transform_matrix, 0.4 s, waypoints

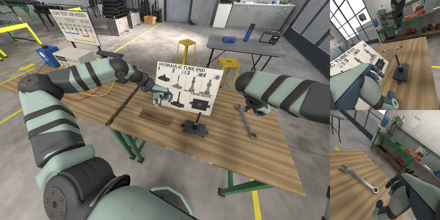R 601 -192 207, 25 8 -96, 29 -96 0, 23, tips 13 15 90, 14 64 91, 5 37 62, -8 33 55. L 471 197 209, -24 -34 -91, -82 58 0, 26, tips 14 -13 91, 13 -66 91, 5 -36 62, -8 -34 55. Base. Head 25 49. Camera 124 32 612, 59 28 -76, 43 -90 0
right matrix: 0.924 0.288 0.253 0.601 0.277 -0.958 0.076 -0.192 0.264 0.000 -0.964 0.207; gripper: 0.023; thumb: 0.013 0.015 0.090; index: 0.014 0.064 0.091; middle: 0.005 0.037 0.062; ring: -0.008 0.033 0.055
left matrix: -0.523 -0.817 -0.242 0.471 -0.741 0.577 -0.344 0.197 0.421 -0.001 -0.907 0.209; gripper: 0.026; thumb: 0.014 -0.013 0.091; index: 0.013 -0.066 0.091; middle: 0.005 -0.036 0.062; ring: -0.008 -0.034 0.055
base: 0.000 0.000 0.000
head: 0.442 0.859

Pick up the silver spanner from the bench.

right matrix: 0.921 0.295 0.253 0.601 0.284 -0.955 0.081 -0.191 0.265 -0.003 -0.964 0.207; gripper: 0.022; index: 0.013 0.063 0.092
left matrix: -0.522 -0.817 -0.243 0.471 -0.740 0.576 -0.346 0.198 0.423 -0.001 -0.906 0.208; gripper: 0.025; thumb: 0.013 -0.012 0.091; middle: 0.005 -0.036 0.061
base: 0.004 -0.032 0.104
